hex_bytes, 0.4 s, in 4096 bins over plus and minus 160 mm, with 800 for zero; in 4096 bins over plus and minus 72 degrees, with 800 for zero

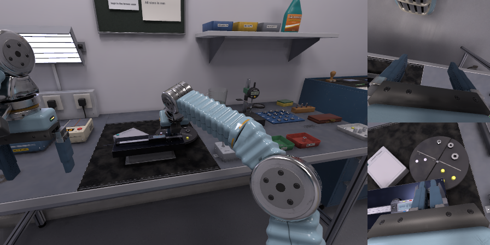R -47 302 618, -14 76 63, 97 0 22, 12. L -298 235 302, 0 100 0, -97 0 -22, 94. Camera 1194, 0 40 92, 100 0 0

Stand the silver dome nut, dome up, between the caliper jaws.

7FA7FA7FE800800800B9F800800800800800800000
